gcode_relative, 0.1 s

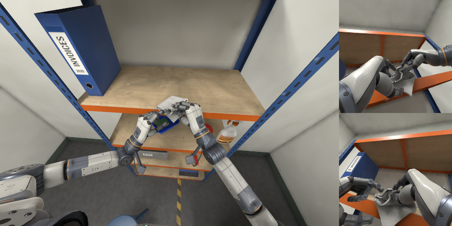R 446 13 1343, 67 71 -21, 31 -1 95, 0, tips 7 36 123, 17 50 125, 7 45 63, -10 43 56, -22 41 51. L 420 54 1300, 69 -72 -7, -13 -2 -99, 36, tips 15 -12 124, 15 -81 125, 7 -44 75, -10 -40 66, -21 -39 60. Camera 119 7 1666, 67 6 -74, 8 -100 0

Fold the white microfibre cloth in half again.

T1 G91 G1 X0.0 Y0.0 Z0.0 A0.0 B0.0 C0.0 S0.5
T2 G91 G1 X0.6 Y1.4 Z0.8 A0.0 B0.0 C0.0 S36.2
